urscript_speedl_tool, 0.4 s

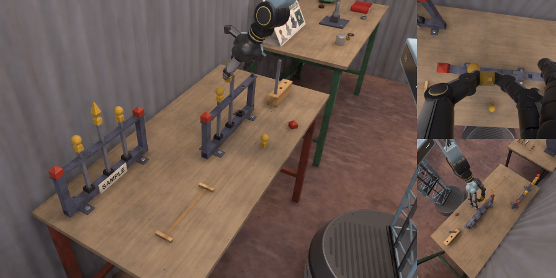R 77 645 1219, -42 86 28, 48 -5 87, 8, tips 0 -17 175, 30 95 176, 0 14 177, -30 95 176. Base. Camera 964, 0 61 79, 100 0 0

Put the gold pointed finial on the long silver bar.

speedl(in_tool([-0.010, 0.133, 0.001, -0.06, 0.01, 0.10]), a=5)
rq_move(255)
set_thumb([0.000, 0.000, 0.000])
set_index([0.000, 0.000, 0.000])
set_middle([0.000, 0.000, 0.000])
set_ring([0.000, 0.000, 0.000])
set_base([0.000, 0.000, 0.000])
